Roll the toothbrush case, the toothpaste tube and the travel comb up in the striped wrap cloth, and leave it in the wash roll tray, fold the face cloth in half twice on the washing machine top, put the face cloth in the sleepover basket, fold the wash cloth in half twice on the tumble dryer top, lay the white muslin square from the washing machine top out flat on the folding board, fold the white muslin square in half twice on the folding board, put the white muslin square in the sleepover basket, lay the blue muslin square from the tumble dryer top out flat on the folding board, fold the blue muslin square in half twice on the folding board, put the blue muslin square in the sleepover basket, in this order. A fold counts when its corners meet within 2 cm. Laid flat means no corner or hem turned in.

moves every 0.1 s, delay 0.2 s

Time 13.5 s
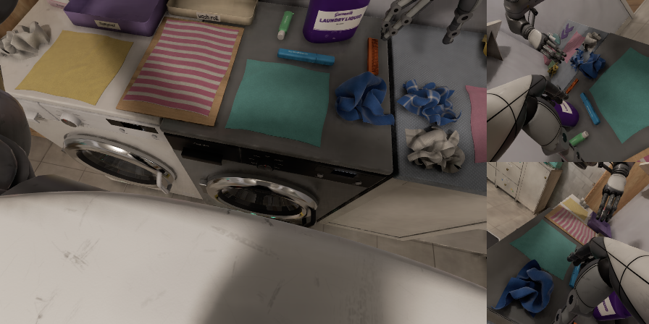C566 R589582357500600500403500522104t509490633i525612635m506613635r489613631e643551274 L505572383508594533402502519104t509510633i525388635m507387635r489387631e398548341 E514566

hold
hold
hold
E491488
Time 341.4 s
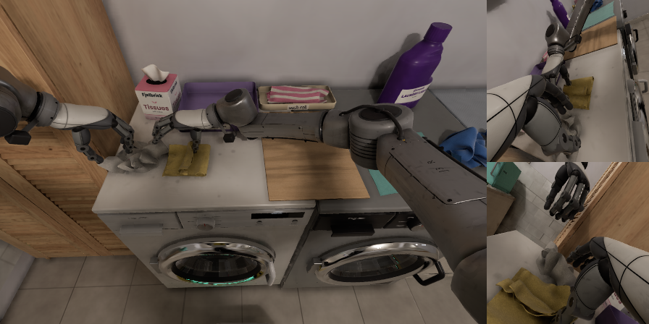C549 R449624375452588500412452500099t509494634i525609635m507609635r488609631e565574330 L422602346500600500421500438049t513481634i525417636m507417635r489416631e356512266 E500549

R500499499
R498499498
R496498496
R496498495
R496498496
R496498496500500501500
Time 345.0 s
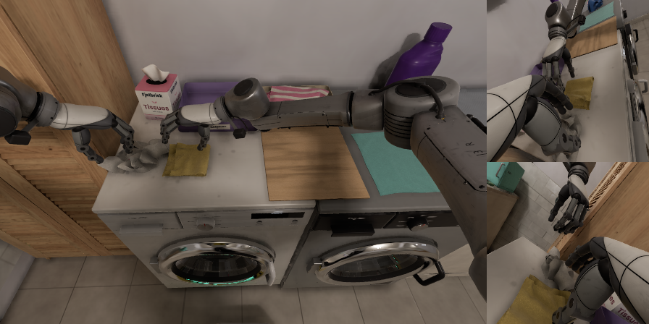C549 R460616368458591502409458501079t511503634i525598635m507597635r489600631e579561331 L422602346500600500421500438049t513481634i525417636m507417635r489416631e356512266 E500549

R544500493499500497500t501506500i500495500m500495500r500495500 L515503505500486501500m500501500r500501500
R544501493500500497500i500495500m500495500r500495500 L516504505500485500500
R543500493500499497500t501506500i500495500m500495500r500495500 L516505505501485499500t500497500i500502500r500502500
R542499493499499497500i500495500m500495500r500495500 L516507504502485499500t500499500i500501500r500501500
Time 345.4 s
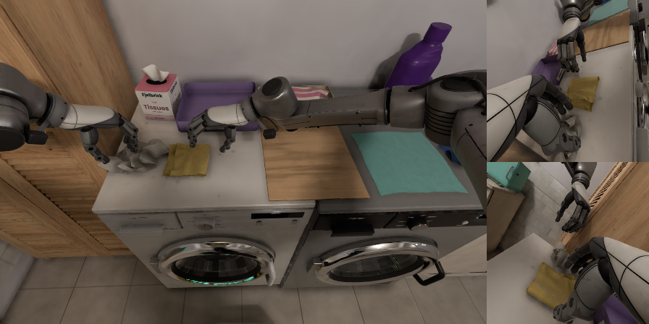C549 R478615366462592502408461501066t512509634i525592635m507591635r489593631e593557327 L425603348499600499430499429047t513481634i525418636m507418635r489417631e357513269 E500549

R530498495t501504500i500495500m500496500r500495500 L517510504503485500500t500497500i500502500m500501500r500502500
R514499497t501504500r500496500 L518514504503484499500t500493499i500504500m500503500r500502500
Rt500503500 L518516504504484498500t500499500i500502500m500502500
Rt500499500 L518517504504485498500t500497500i500502500r500502500
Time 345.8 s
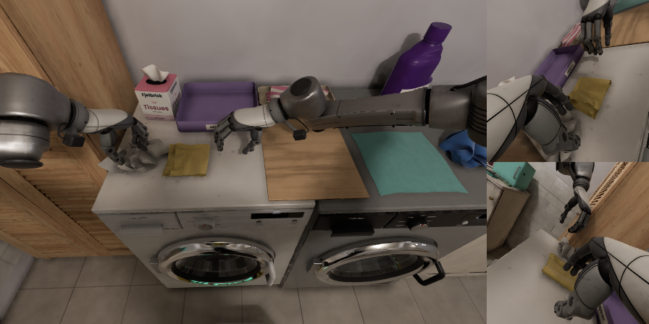C549 R494615363465594501406465501054t513515634i525585636m507585635r489587631e605553322 L431606350499600501447500415044t514479634i525419636m507418635r489418631e357520275 E500549

Rt500501500 L519517504504485499500t500502500m500501500e509521528
R501499499 L520516504504485499500t500500499
L520516504503485499500t500501500m500502500r500501500
L520517504503485499500i500501500m500501500
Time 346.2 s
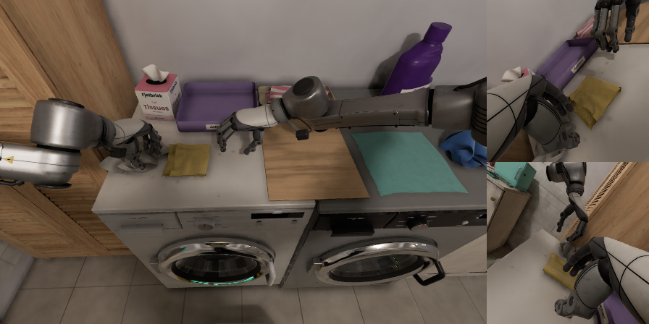C549 R495615363465594501406465500051t513516634i525584636m507584635r489584631e606553321 L439613353501600505468505405038t514476634i525422636m507421635r489421631e359529285 E500549

L520517504504485499500i500502500r500502500
L519516504504486500500t500494499i500504499m500501499r500501500
L513512502503490500500t500499500i500501500m500501500
L506505500501495500500i500499500
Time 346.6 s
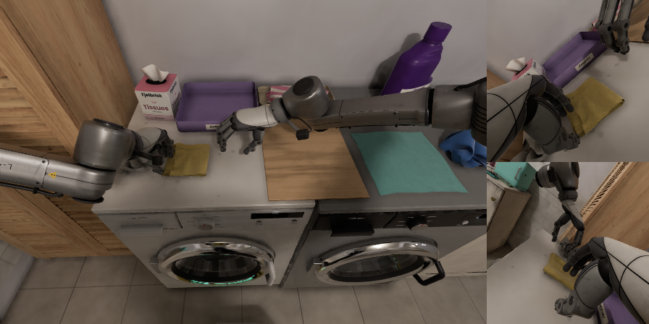C549 R495615363465594501406465500050t513518634i525584636m507584635r489584631e605553321 L447621355501599510490510401038t514477634i525423636m507422635r489422631e366539297 E500549

hold
hold
hold
hold
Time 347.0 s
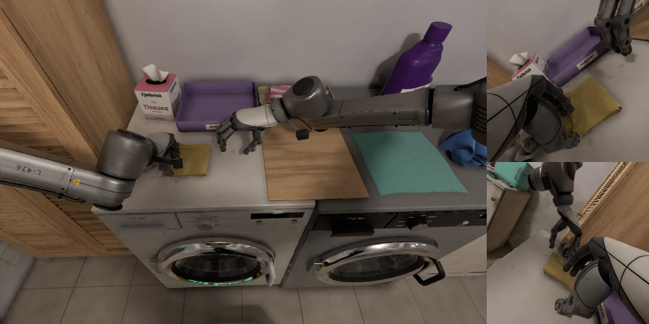C549 R495615363465594501406465500050t513518634i525584636m507584635r489584631e605553321 L450624356500599512500512401036t514475634i525424635m507423635r489423631e370544302 E500549

hold
R500499500 L501499499
hold
hold
hold
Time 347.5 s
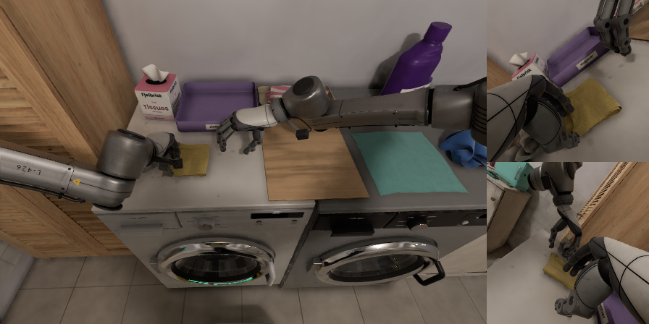C549 R495615363465594501406465500050t513518634i525584636m507584635r489584631e605553321 L450624356500599512500512401036t514475634i525424635m507423635r489423631e370544302 E500549

L500501499
L501503499
L501504498
L501505498
L501506498
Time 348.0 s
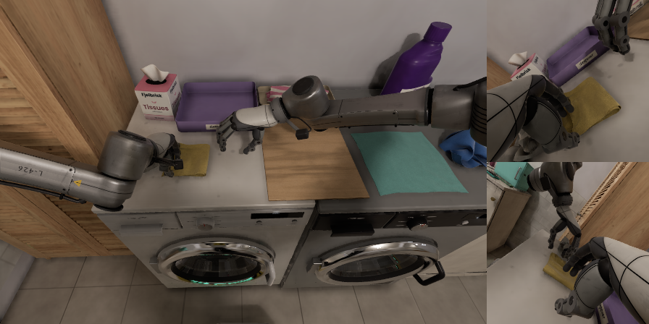C549 R495615363465594501406465500050t513518634i525584636m507584635r489584631e605553321 L450625356500599512500512401036t514475634i525424635m507423635r489423631e370545303 E500549

L501506499e503502504
L501505499
L501505499
L500506499
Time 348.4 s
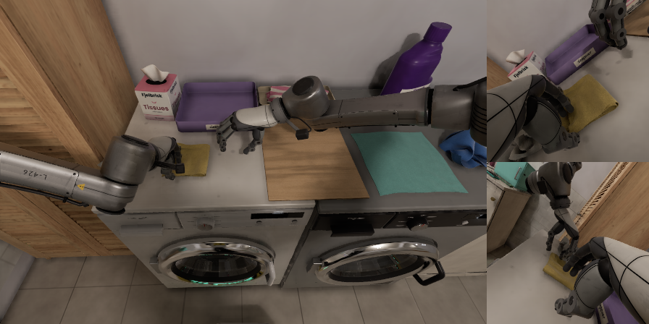C549 R495616363465594501406465500050t513518634i525584636m507584635r489584631e605553321 L451628356500599512500512401036t514475634i525424635m507423635r489423631e371547303 E500549

L500505499
L500504498
L501504498
L501505498
